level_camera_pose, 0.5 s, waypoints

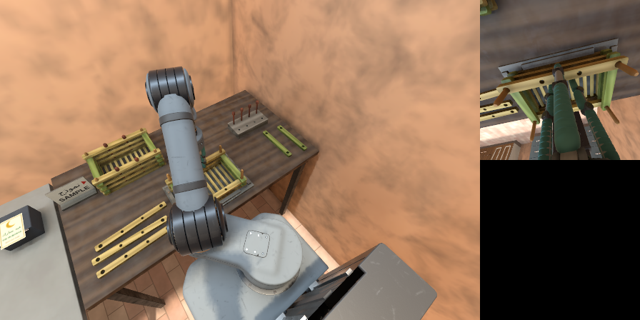R -185 776 541, 0 100 0, 40 0 92, 41. Base. Camera 861, 0 80 59, 100 0 0
R454694385500600500540500592041 B500500500

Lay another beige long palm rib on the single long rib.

R454688385500600500540500592047
